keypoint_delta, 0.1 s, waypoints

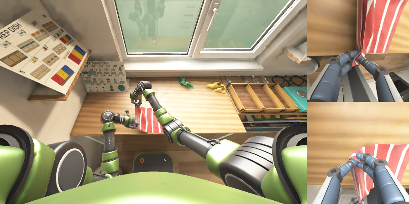R -137 756 449, -3 100 -1, 100 3 7, 0, tips 0 -5 146, 12 4 147, -12 2 147. L -135 762 258, 35 94 3, 93 -35 6, 0, tips 0 5 146, 12 -7 147, -12 -4 147. Base. Head 0 58. Camera 1640, 0 85 53, 100 0 0

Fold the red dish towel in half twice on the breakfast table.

R474512510506501503506500501t500531479i500476486m500476485 L473512505501500497501500498t500469480i500525486m500526485 B500500500 E501500
